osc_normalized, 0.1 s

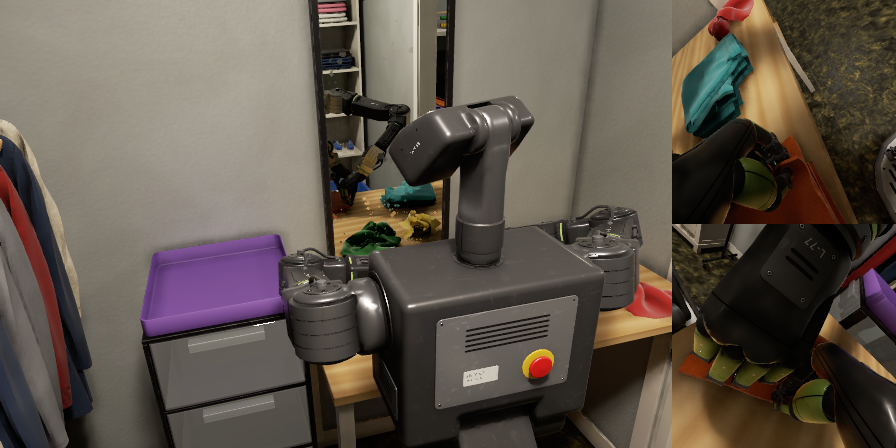R 440 -151 818, 0 0 -100, -14 99 0, 0, tips 13 42 125, 21 48 125, 4 47 125, -13 47 122, -28 49 110. L 344 -142 827, -4 20 -98, -20 96 21, 0, tips 17 -46 118, 20 -60 123, 4 -60 123, -13 -62 121, -27 -65 109. Base. Camera -564 313 1580, 90 -18 -40, -22 -97 -6

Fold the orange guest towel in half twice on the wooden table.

[-0.002, 0.002, -0.004, 0.000, 0.000, 0.000, 1.00, 0.000, 0.000, 0.000, 0.000, 0.000, 0.000, 0.000, 0.000, 0.000, 0.000, 0.000, 0.000, 0.000, 0.000, 0.000, -0.005, 0.011, 0.000, 0.000, 0.000, 0.000, 1.00, 0.000, 0.000, 0.000, 0.000, 0.000, 0.000, 0.000, 0.010, 0.001, 0.000, 0.008, 0.000, 0.000, 0.009, 0.000, 0.000, 0.000, 0.000]
